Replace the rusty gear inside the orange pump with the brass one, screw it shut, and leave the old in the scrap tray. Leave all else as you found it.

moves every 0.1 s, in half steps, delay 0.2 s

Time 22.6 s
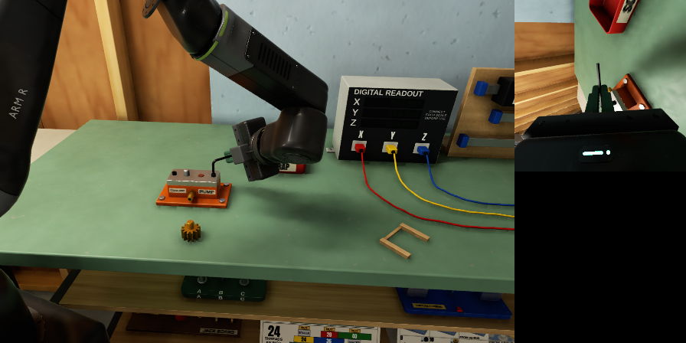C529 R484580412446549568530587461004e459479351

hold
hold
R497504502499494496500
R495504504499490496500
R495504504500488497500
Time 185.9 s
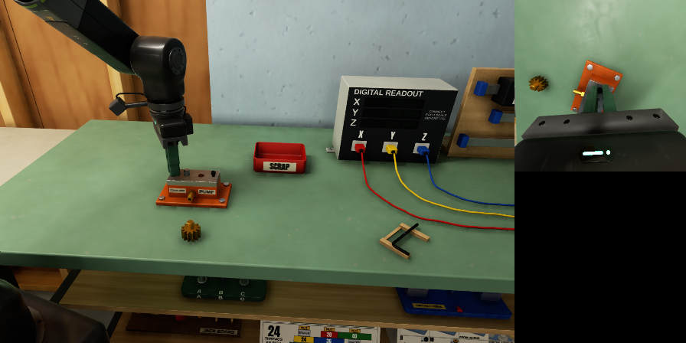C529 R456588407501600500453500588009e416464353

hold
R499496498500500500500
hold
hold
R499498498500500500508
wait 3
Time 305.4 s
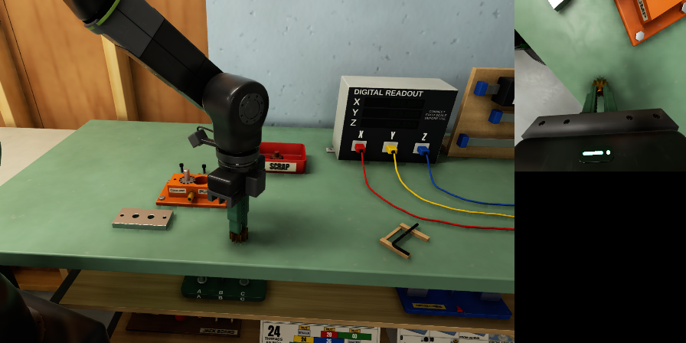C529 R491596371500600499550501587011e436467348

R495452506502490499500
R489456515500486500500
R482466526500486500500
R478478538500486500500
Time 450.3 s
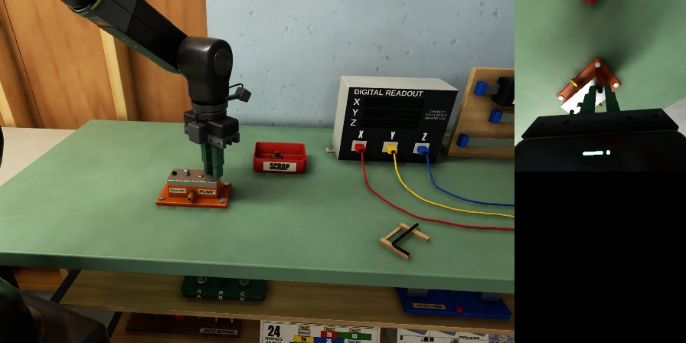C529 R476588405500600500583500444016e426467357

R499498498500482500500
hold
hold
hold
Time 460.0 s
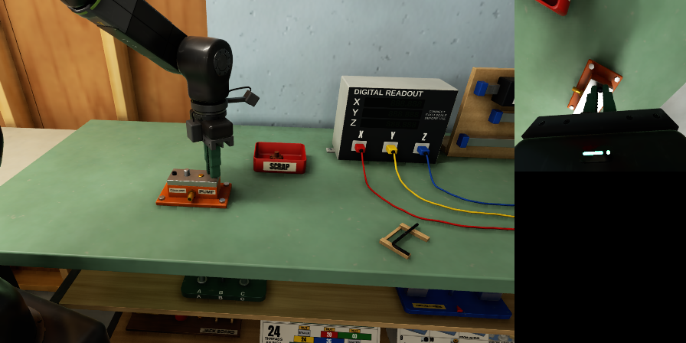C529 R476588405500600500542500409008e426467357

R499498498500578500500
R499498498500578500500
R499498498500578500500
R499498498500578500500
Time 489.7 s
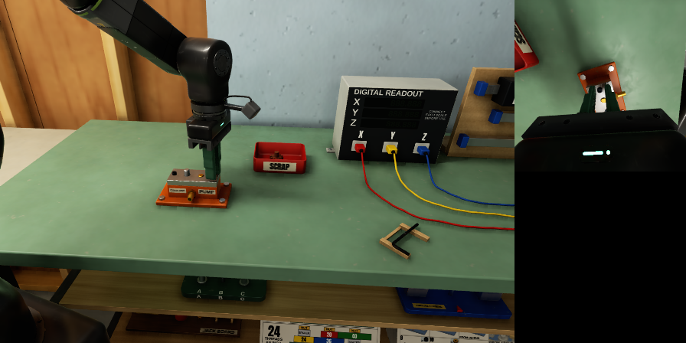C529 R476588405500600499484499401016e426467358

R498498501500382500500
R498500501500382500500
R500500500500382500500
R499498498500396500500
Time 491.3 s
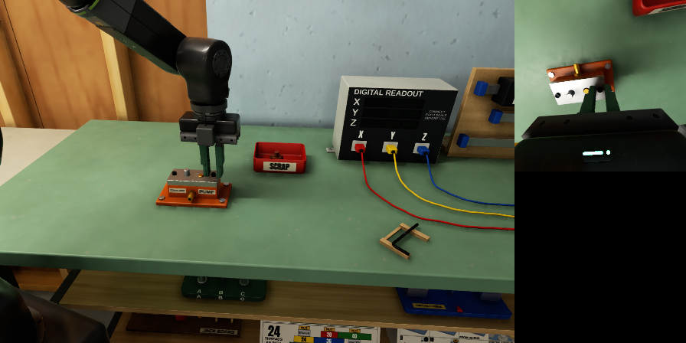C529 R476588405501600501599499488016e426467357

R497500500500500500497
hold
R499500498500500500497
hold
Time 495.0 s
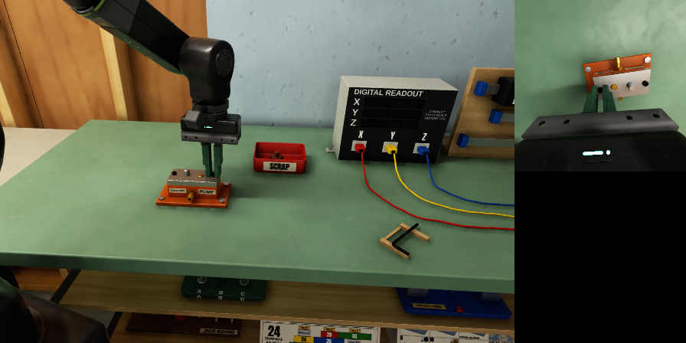C529 R476588405499600499401499513008e427468358

hold
hold
hold
hold
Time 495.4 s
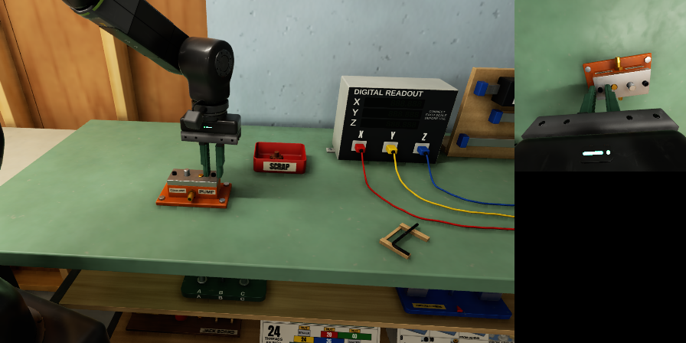C529 R476588405500600500401500513016e426468358

R499500498500498500497
hold
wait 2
R499498498500502500497
hold
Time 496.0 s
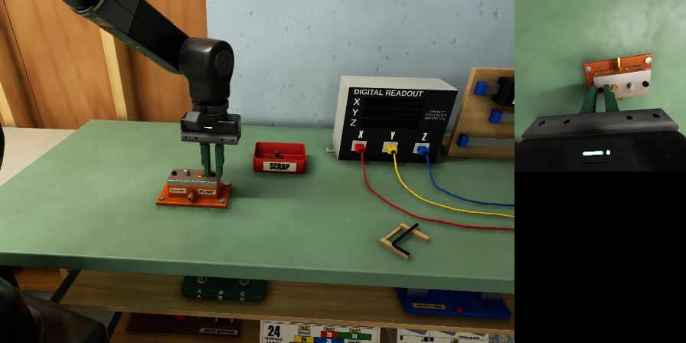C529 R476588405500600500401500512013e426468358

R499498498500500500497
hold
hold
hold
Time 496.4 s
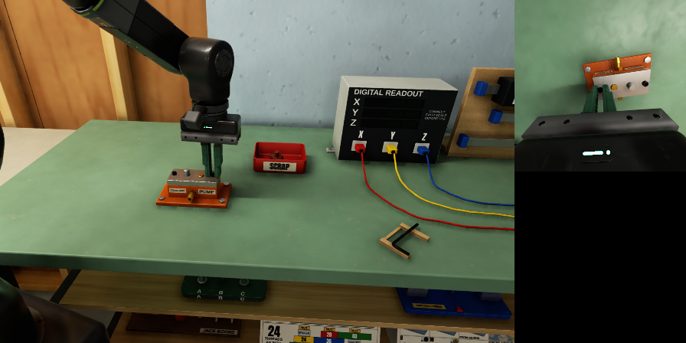C529 R476588405499600500401499513008e426468358

hold
hold
hold
hold
R499498498500500500507
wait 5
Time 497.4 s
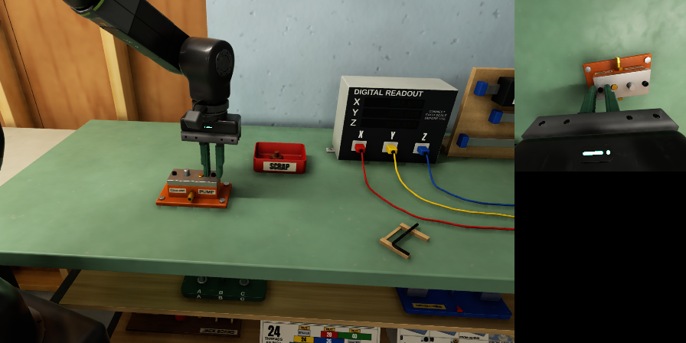C529 R476588405499600500401499513015e426468358

R499500498500486500500
R499500498500440500500
R499498498501400502500
R497498500501384502500
R497498500503382500500
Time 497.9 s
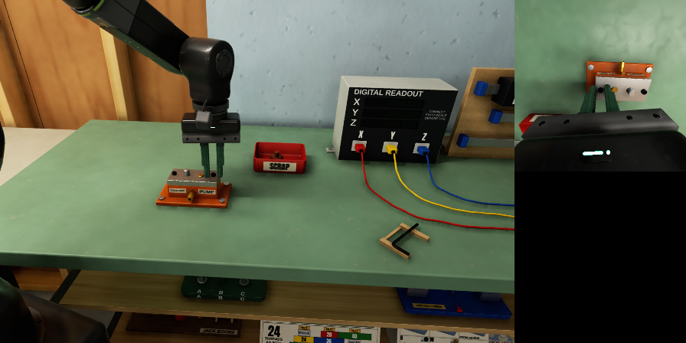C529 R476588405499600499402499482015e427468358

R499500498503382500500
R500500497500382500500
R499500498500382500500
R497498500501382502500
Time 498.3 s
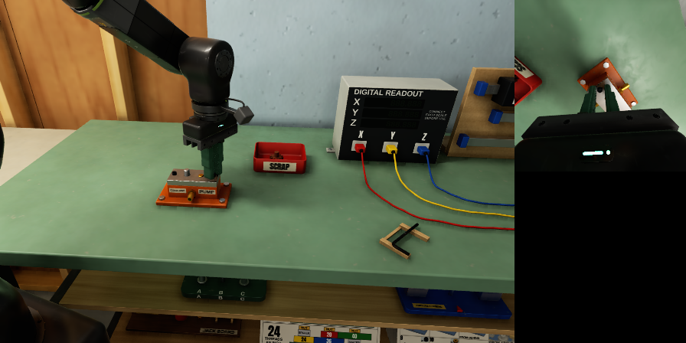C529 R476588405499600500452499412015e426468357

R499498498501382502500
R499498498500382500500
R499498498500382500500
R499498498501382502500
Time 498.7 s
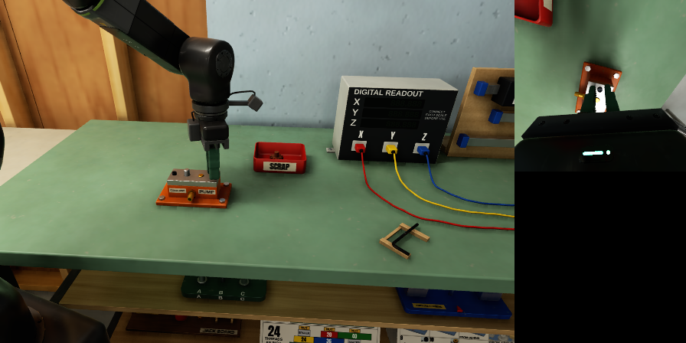C529 R476588405499600499539500408015e427468358

R499500498501382502500
R499500498500396500500
R499498498500442500500
R499498498500482500500
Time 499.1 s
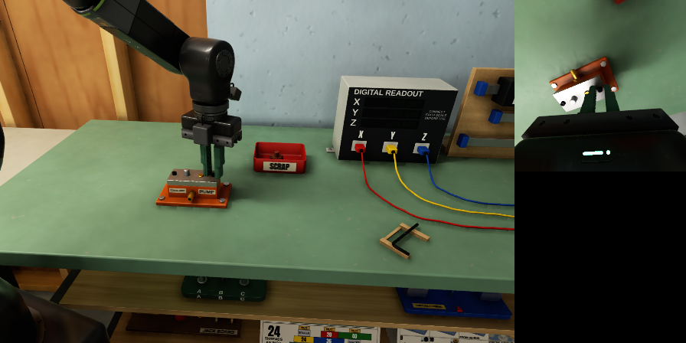C529 R476588405499600499596501471015e427468358

hold
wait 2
R497498500500500500497
hold
hold
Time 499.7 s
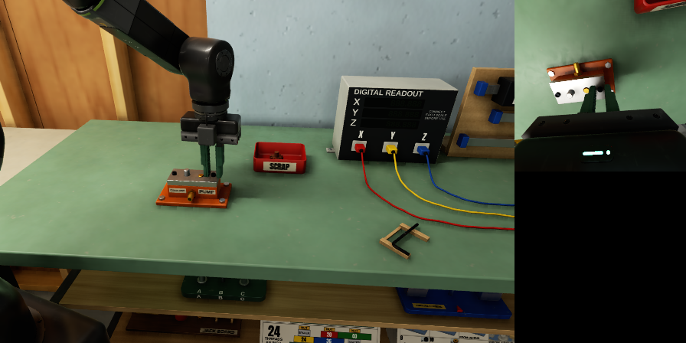C529 R476588405499600498599501488015e427468358

hold
hold
R499500498502500499497
hold
R499500498500500500497
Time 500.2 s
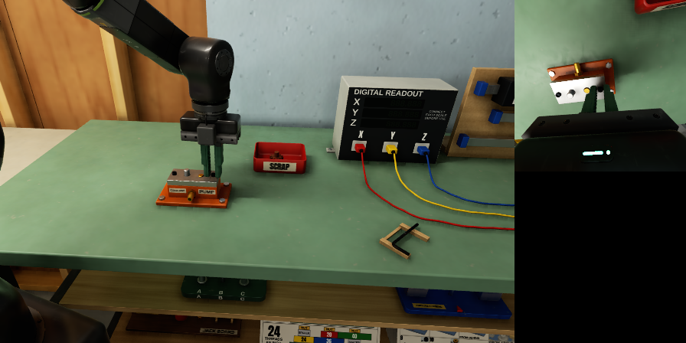C529 R476588405499600498599501488012e426468358

hold
hold
hold
R499500498
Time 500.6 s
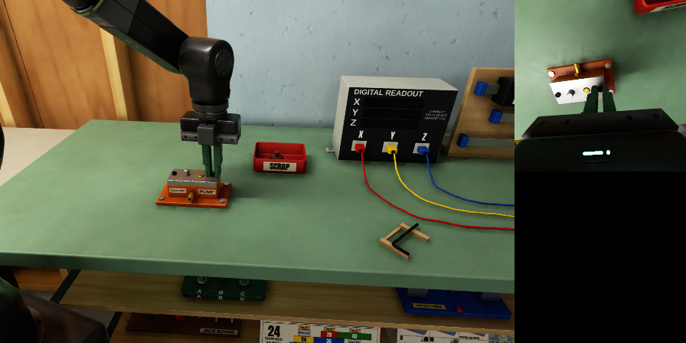C529 R476588405499600499599500488008e426468358

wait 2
R499500498500504500500
R499500498500516500500
R499498498500526500500
R499498498500530500500
R499498498500532500500
R499498498500530500500
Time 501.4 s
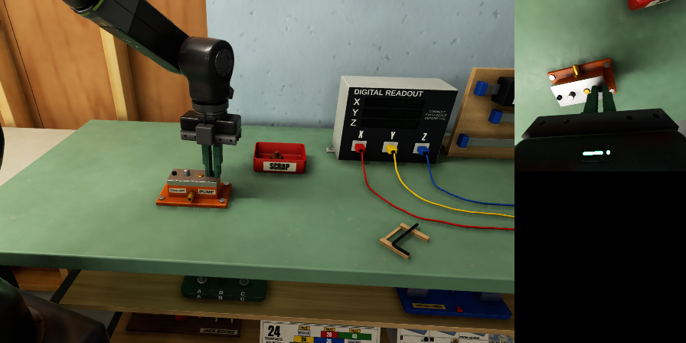C529 R476588405499600499597501477008e426468358

R499498498500530500500
R499498498500530500500
R499498498500530500500
R499498498500530500500
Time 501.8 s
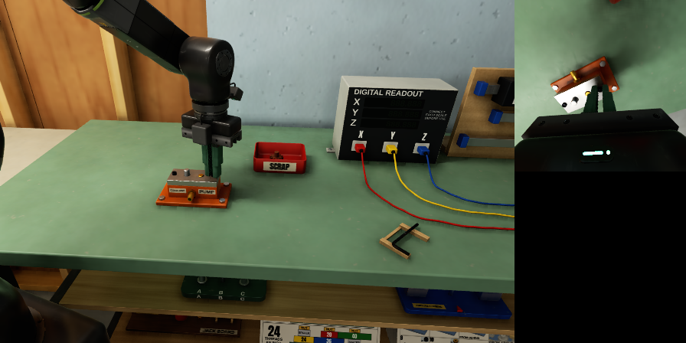C529 R476588405499600499589501455008e426468358

R499498498499530498500
R499498498499530498500
R499498498500530500500
R499498498500530500500
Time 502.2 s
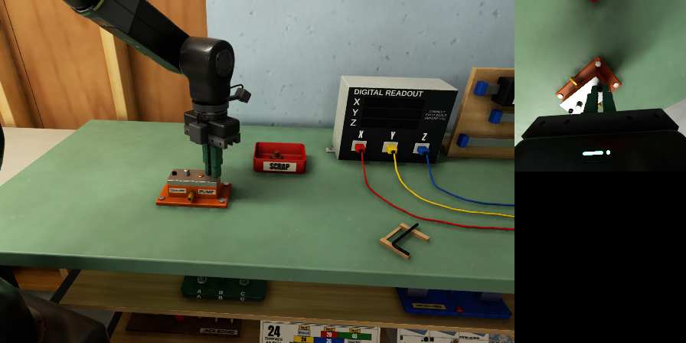C529 R476588405499600499576500436008e426468358

R499498498500530500500
R499498498500530500500
R499498498500530500500
R499498498500530500500
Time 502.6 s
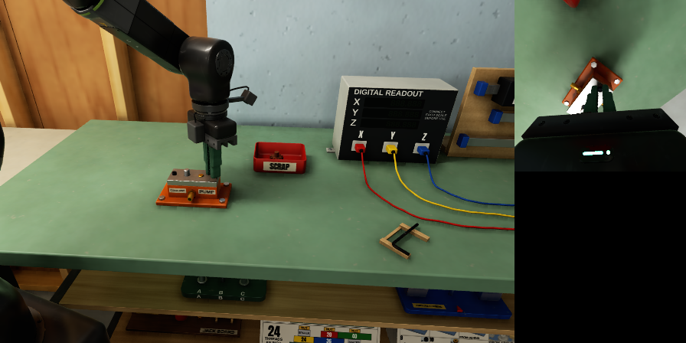C529 R476588405499600499560500420008e426468358

R499498498500528500500
hold
hold
R499498498499502498500
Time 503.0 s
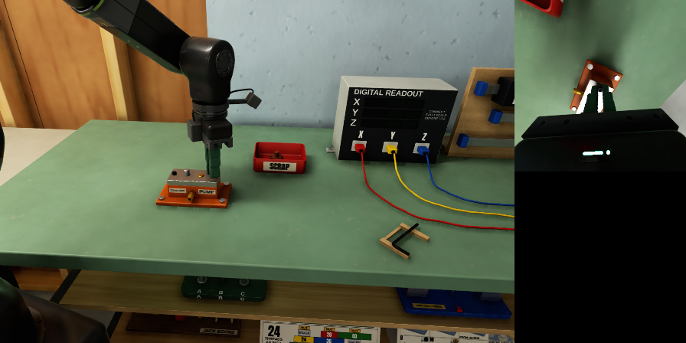C529 R476588405498600499540500408008e427468358

R499498498499524498500
R499498498500552500500
R499498498500568500500
R499498498499574498500
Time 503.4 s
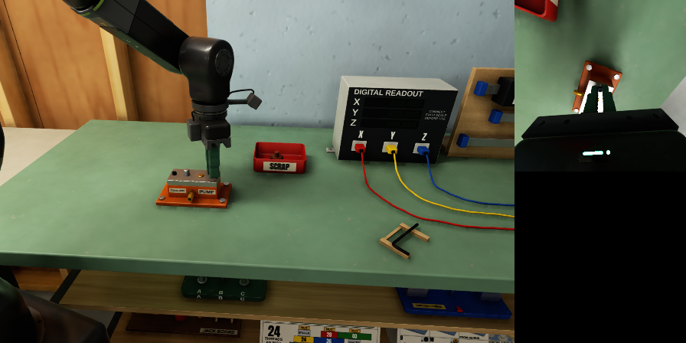C529 R476588405499600499532499405008e426468358

R499498498499576498500
R499498498502574499500
R499498498502574499500
R500498497499574498500
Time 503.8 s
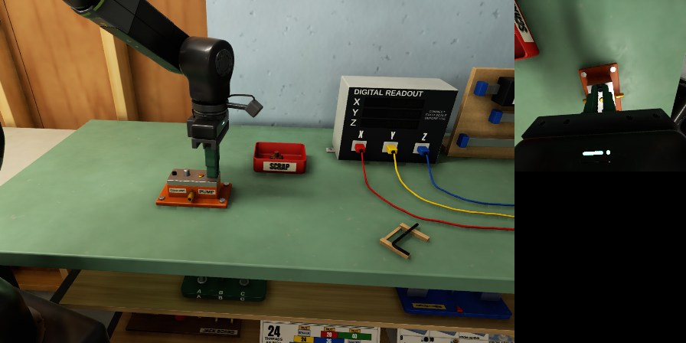C529 R476588405499600499478499403008e426468358

R500498497497574500500
R499498498500574500500
R499498498500574500500
R500498500499576498500
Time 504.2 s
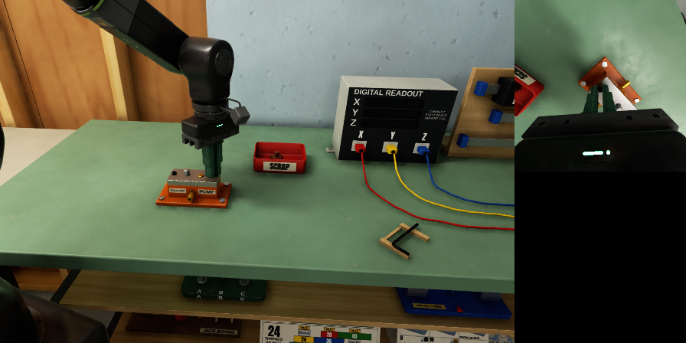C529 R476588405499600499429499430008e426468358

R499498498499576498500
R499498498500564500500
R499498498500536500500
hold
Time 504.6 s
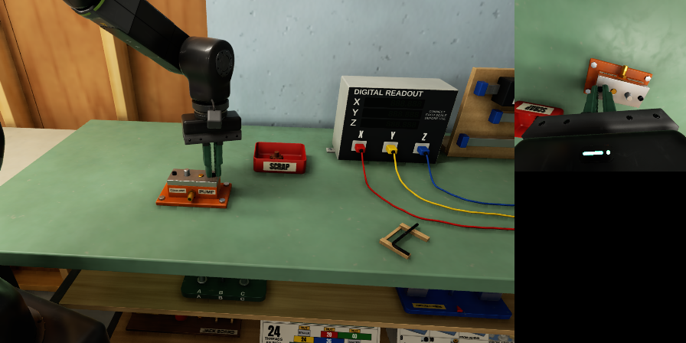C529 R476588406499600500402499479008e427468358

hold
R499498498500500500508
hold
hold
hold
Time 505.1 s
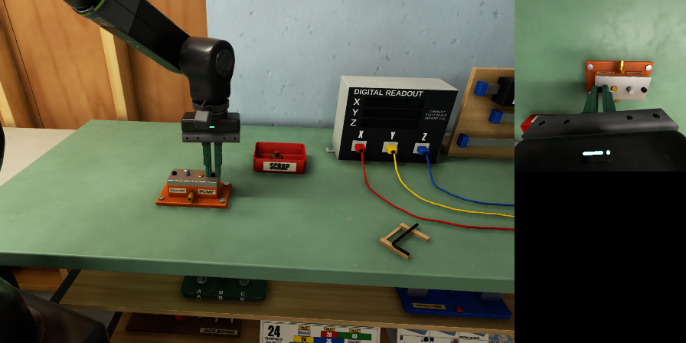C529 R476588406499600500400499496008e427468358

hold
hold
R499500498500486500500
R499500498500440500500
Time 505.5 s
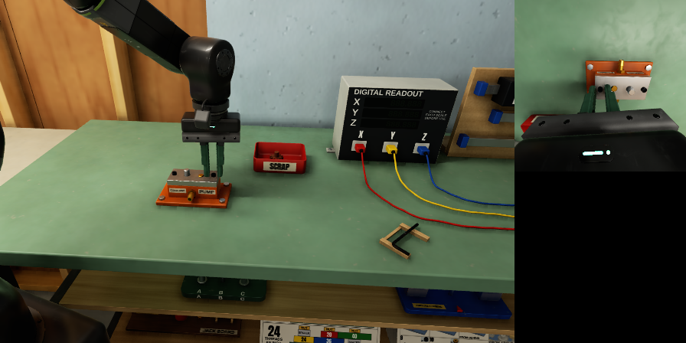C529 R476588406499600500400499496016e427468358

R499498498501400502500
R499498498501384502500
R499498498503382500500
R499500498503382500500
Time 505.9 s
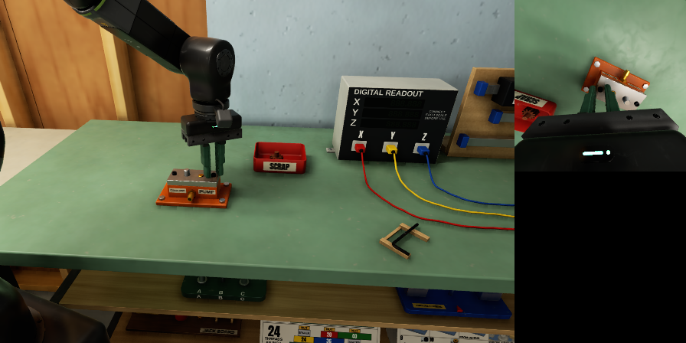C529 R476588405498600499416498446016e427468358

R498500497500382500500
R499498498500382500500
R499498498501382502500
R499498498501382502500
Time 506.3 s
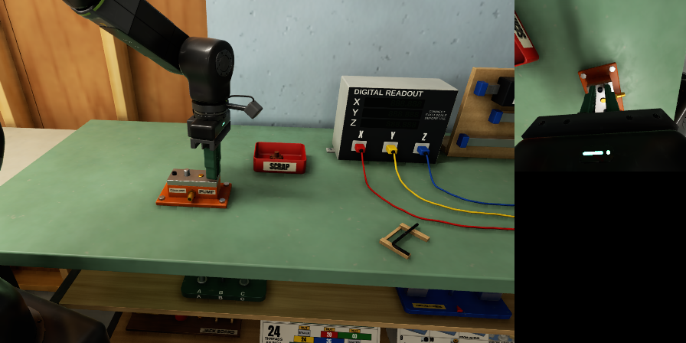C529 R476588405499600499490499401016e426468358

R499500498500382500500
R499500498500382500500
R499498498501382502500
R497498500501382502500
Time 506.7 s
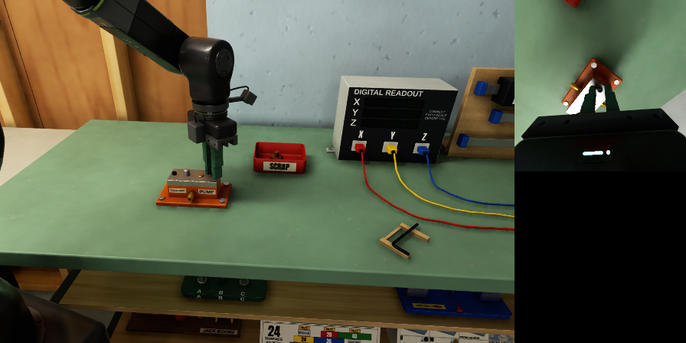C529 R476588405499600499571500430016e426468358

R497498500502396499500
R499498498500442500500
R500498497500482500500
hold
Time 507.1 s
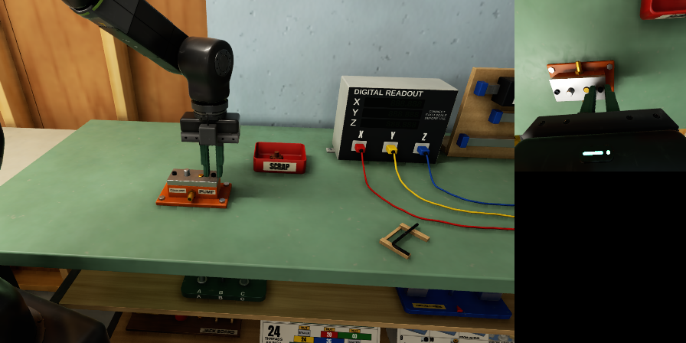C529 R476588405500600499600500502016e426468358

hold
R497500500
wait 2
R499498498500500500497
hold
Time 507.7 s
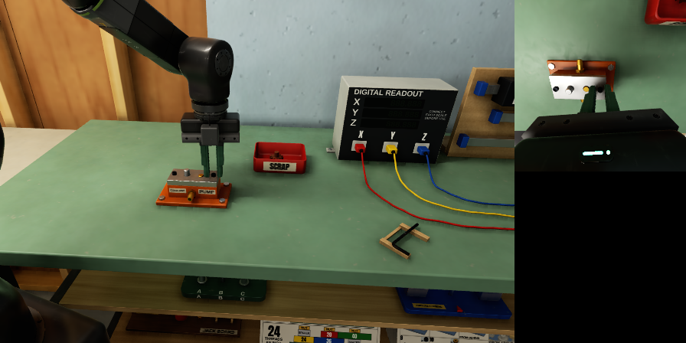C529 R476588405500600499600500505016e426468358

hold
R499498498500500500497
hold
R499500498500500500497
hold
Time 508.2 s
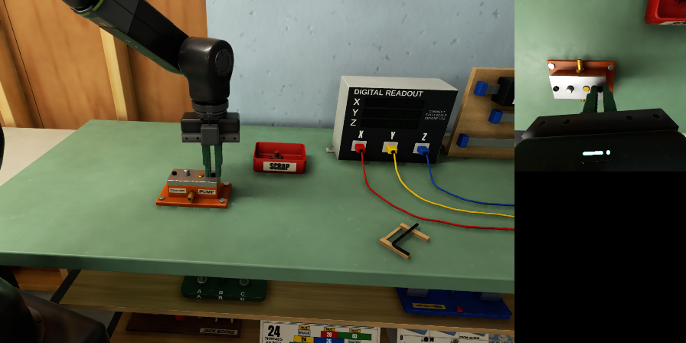C529 R476588405500600499600500505010e426468358

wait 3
R499498498
hold
hold
R499498498500510500500
R499498498500540500500
R499498498500566500500
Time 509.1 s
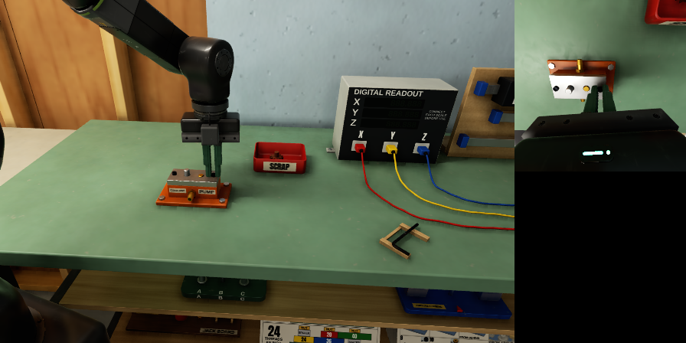C529 R476588405500600499600501505008e426468358

R499498498499578498500
R499498498500496500500
hold
hold
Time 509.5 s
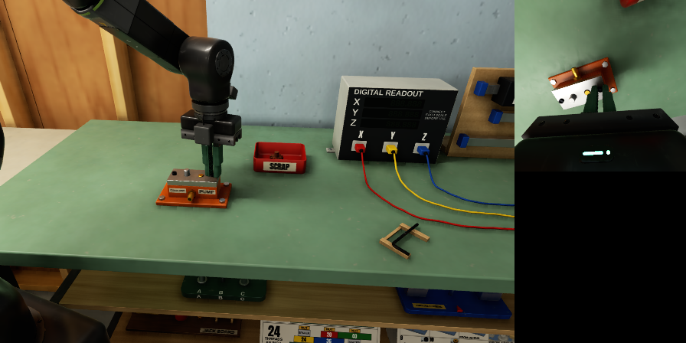C529 R476588405499600498593500463008e426468358

hold
hold
R499498498500500500508
hold
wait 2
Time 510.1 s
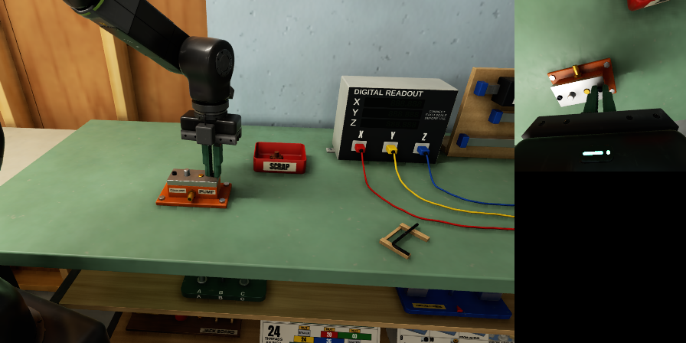C529 R476588405499600499598501479008e426468358

hold
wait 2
R499500498500496500500
hold
hold
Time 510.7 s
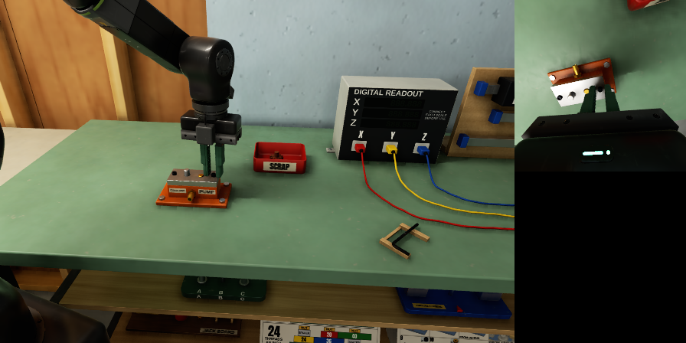C529 R476588405499600499598501480016e426468358

hold
hold
hold
R497498500500500500497
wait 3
R499498498500500500497
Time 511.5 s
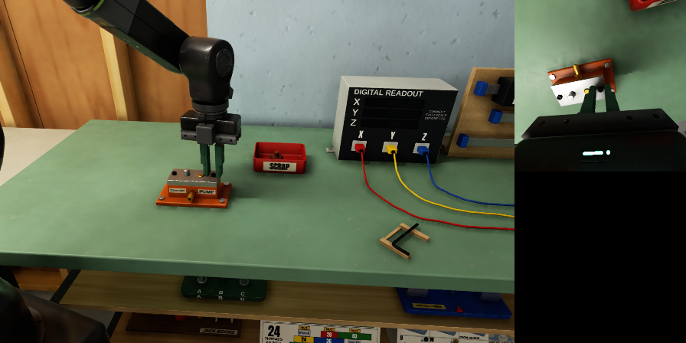C529 R476588405499600498598501481013e426468358

hold
R499500498502500499497
hold
R499500498500500500500
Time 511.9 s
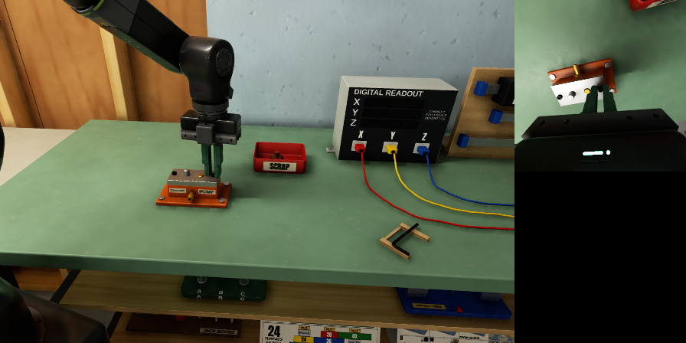C529 R476588405499600498598501481008e426468358

hold
hold
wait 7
R499498498500502500500
R499498498500510500500
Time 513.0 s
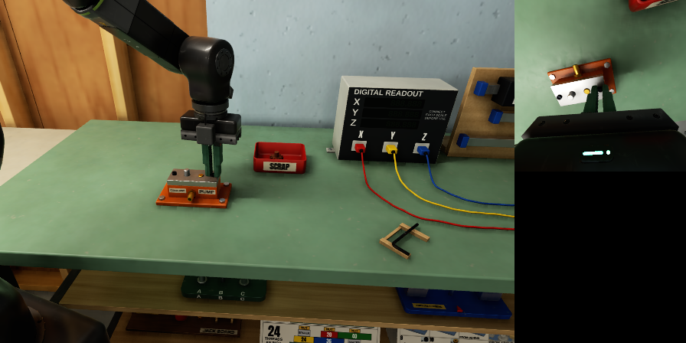C529 R476588405499600499598501481008e426468358

R499498498500518500500
R499498498500522500500
R499498498500522500500
R500498500500522500500
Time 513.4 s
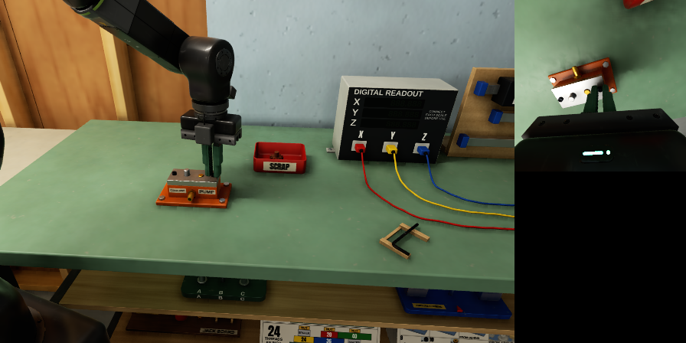C529 R476588405499600499596501472008e426468358

R500498500500522500500
R499498498500522500500
R499498498500522500500
R499498498500494500500
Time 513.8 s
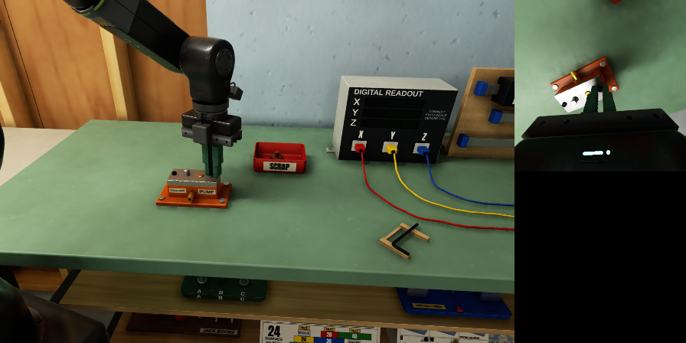C529 R476588405499600499590501457008e427468358

hold
hold
hold
hold
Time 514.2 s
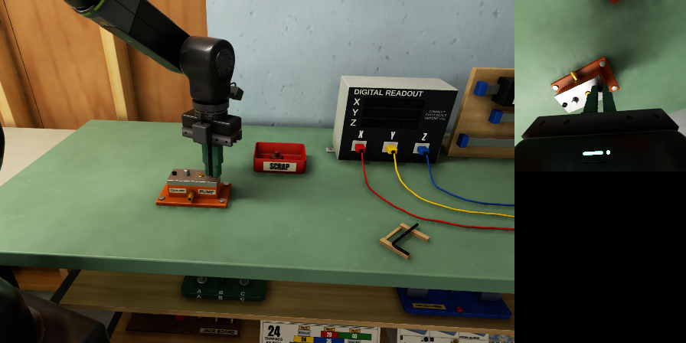C529 R476588405499600498590501457008e427468358

R499498498500500500508
hold
hold
hold
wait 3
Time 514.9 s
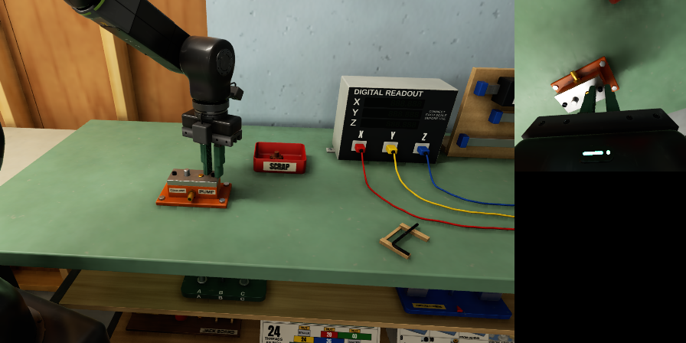C529 R476588405498600498590501457016e427468358

R499500498500492500500
R499500498500468500500
R499498498500454500500
R497498500500470500500
R497498500500490500500
R499500498
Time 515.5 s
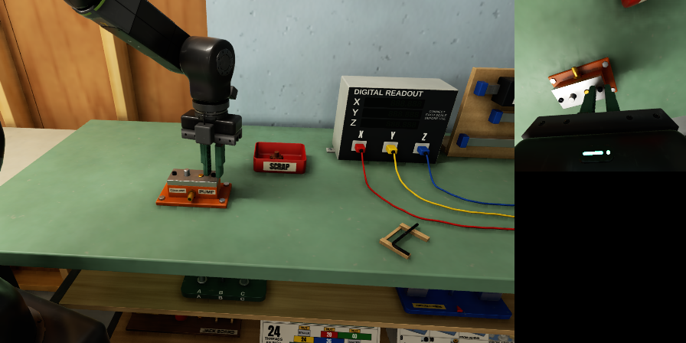C529 R476588405499600498597501476016e427468358

hold
hold
R499498498502500499493
hold
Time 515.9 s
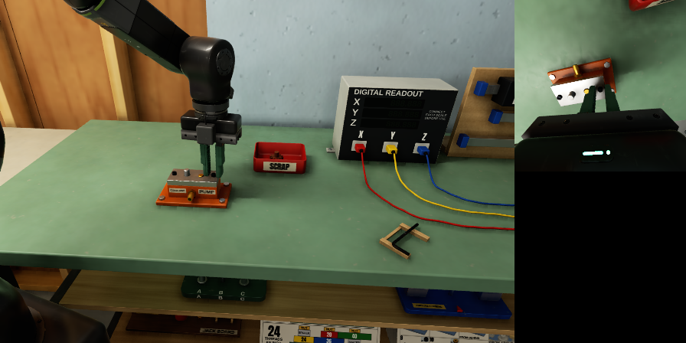C529 R476588405499600498598501481016e427468358

R499498498500500500500
hold
hold
R499500498500500500497
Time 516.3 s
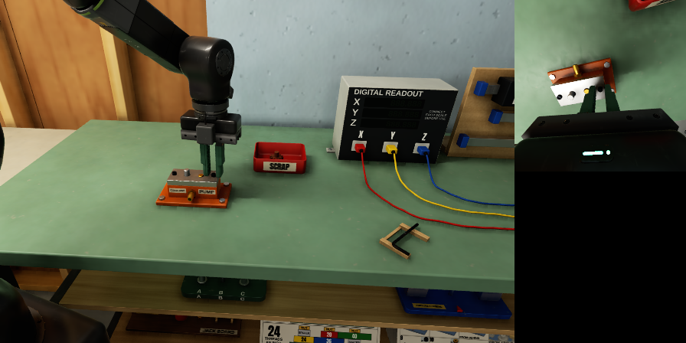C529 R476588405499600498598501481010e426468358

hold
R499500498500500500497
hold
hold
R499498498
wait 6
R499498498500502500500
R499498498500510500500
R499498498500518500500
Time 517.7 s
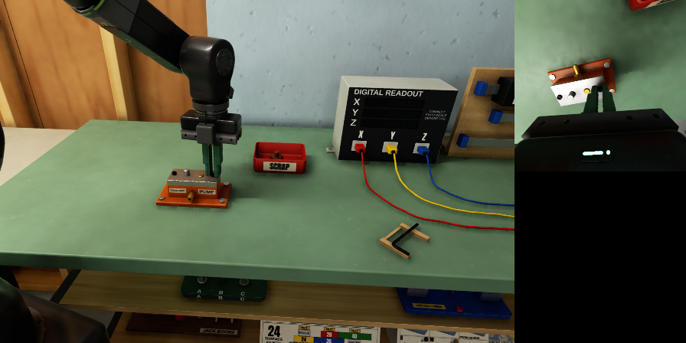C529 R476588405499600498598501481007e427468358

R499498498500522500500
R499498498500522500500
R499498498500522500500
R499498498500522500500
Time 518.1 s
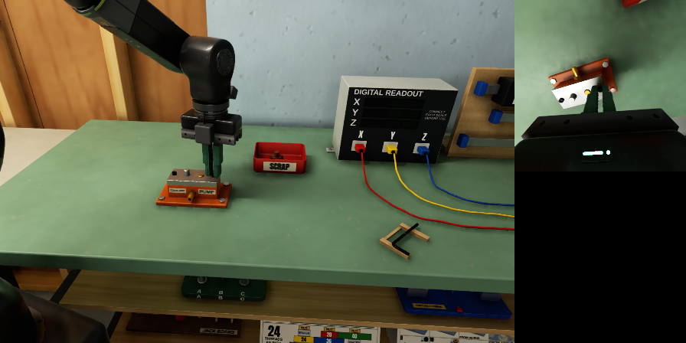C529 R476588405499600498595501470007e427468358

R499498498500522500500
R499498498500522500500
R499498498500522500500
R499498498500500500500
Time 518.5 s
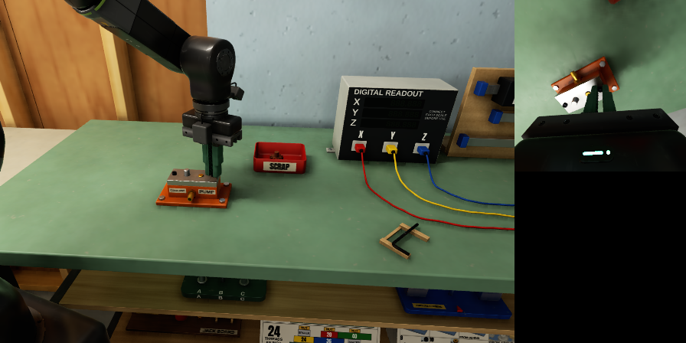C529 R476588405498600498589501455008e427468358

hold
hold
hold
hold
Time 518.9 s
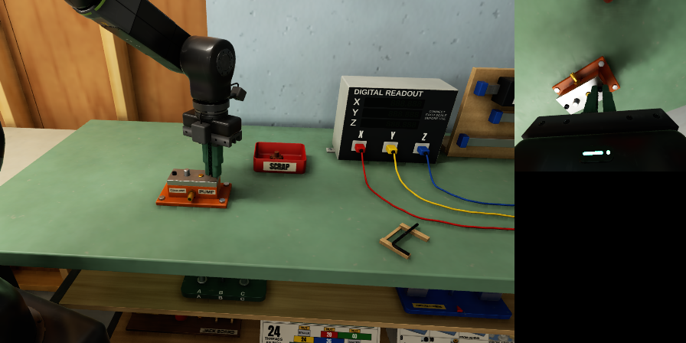C529 R476588405498600498587501451008e427468358

R499498498500500500508
hold
hold
hold
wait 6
